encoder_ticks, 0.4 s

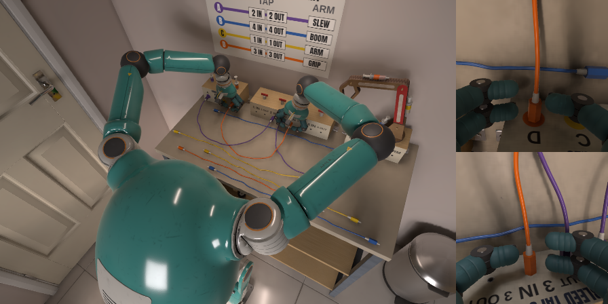R joints 122 59 -91 89 109 -67 -37, 576 -99 33, 3 24 -97, 0 97 24, 23, tips 0 -20 130, 12 20 131, -12 19 130. L joints 129 62 -102 92 104 -71 -35, 578 173 31, 8 0 -100, -2 100 0, 23, tips 0 21 130, 12 -20 131, -12 -20 130. Torso joints 366. Base. Camera -105 -336 826, 47 39 -79, 51 -85 -12
3431,2720,1009,3063,3290,1287,1627,23,0,-20,130,12,20,131,-12,19,130,3515,2753,884,3097,3229,1243,1646,23,0,21,130,12,-20,131,-12,-20,130,366,0,0,2048

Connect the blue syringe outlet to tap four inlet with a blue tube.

3469,2765,1001,3113,3307,1267,1639,23,0,-20,130,12,20,131,-12,20,130,3554,2780,870,3130,3249,1231,1650,23,0,20,130,12,-20,131,-12,-19,130,366,0,0,2048
